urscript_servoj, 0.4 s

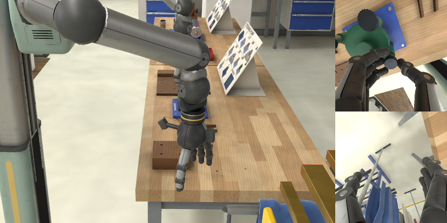R joints 104 65 -125 102 -66 2 61, 477 -413 191, 1 3 -100, 43 90 3, 122, tips 0 -71 144, 23 69 147, 0 69 147, -23 69 147. L joints 97 59 -124 104 -61 -3 -164, 468 365 147, 0 -1 -100, -45 -89 1, 24, tips 0 21 145, 23 -12 145, 0 -21 147, -23 -12 145. Torso joints 924. Base. Camera 415 -1407 806, 0 91 -41, 100 1 1
servoj([1.8110, 1.1403, -2.1751, 1.7825, -1.1486, 0.0310, 1.0603]) # right
rq_move(8) # right
set_thumb([0.000, -0.071, 0.144]) # right
set_index([0.023, 0.069, 0.147]) # right
set_middle([0.000, 0.069, 0.147]) # right
set_ring([-0.023, 0.069, 0.147]) # right
servoj([1.6898, 1.0325, -2.1719, 1.8156, -1.0652, -0.0525, -2.8609]) # left
rq_move(207) # left
set_thumb([0.000, 0.021, 0.145]) # left
set_index([0.023, -0.012, 0.145]) # left
set_middle([0.000, -0.021, 0.147]) # left
set_ring([-0.023, -0.012, 0.145]) # left
set_torso([0.924])
set_base([0.000, 0.000, 0.0000])

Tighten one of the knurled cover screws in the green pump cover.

rq_move(7) # right
set_thumb([0.000, -0.070, 0.145]) # right
servoj([1.6145, 1.0510, -2.0622, 1.8031, -1.1177, -0.0777, -2.1407]) # left
rq_move(199) # left
set_thumb([0.000, 0.022, 0.145]) # left
set_index([0.023, -0.013, 0.145]) # left
set_middle([0.000, -0.024, 0.147]) # left
set_ring([-0.023, -0.013, 0.145]) # left
set_base([0.000, 0.000, -0.0003])
